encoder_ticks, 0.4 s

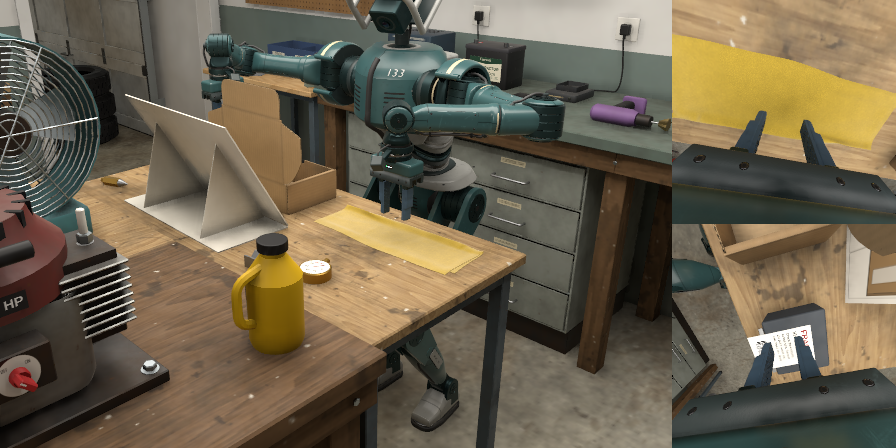R joints 95 72 -75 115 100 -107 -45, 379 -329 136, 0 0 -100, 100 0 0, 30. L joints 100 69 -96 115 -85 92 -134, 401 309 63, 0 0 -100, 1 -100 0, 48. Torso joints 304. Base. Camera 1461 1212 637, -64 -66 -40, -71 70 -1
3125,2868,1198,3360,3189,831,1534,30,3187,2831,960,3355,1081,3093,528,48,304,0,0,2048

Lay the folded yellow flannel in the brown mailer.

3125,2868,1198,3361,3189,831,1534,30,3127,2833,936,3356,1028,3030,527,48,304,0,0,2048
